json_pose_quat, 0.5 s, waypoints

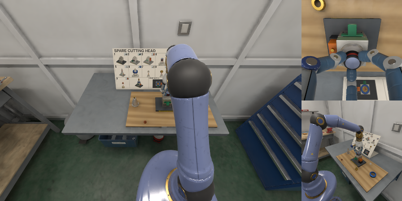R 529 12 134, 0 0 -100, 54 84 0, 24, tips 0 -18 146, 18 10 146, -18 10 146. Base. Camera 18 147 647, 66 -3 -75, -5 -100 0
{"arm": {"position": [0.529, 0.012, 0.134], "rotation": [0.001, -0.283, -0.959, 0.001], "gripper": 0.024, "thumb": [0.000, -0.018, 0.146], "index": [0.018, 0.010, 0.146], "middle": [-0.018, 0.010, 0.146]}, "base": [0.000, 0.000, 0.000]}

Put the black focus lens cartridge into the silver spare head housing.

{"arm": {"position": [0.529, 0.012, 0.133], "gripper": 0.029, "thumb": [0.000, -0.022, 0.146], "index": [0.021, 0.012, 0.146], "middle": [-0.021, 0.012, 0.147]}}
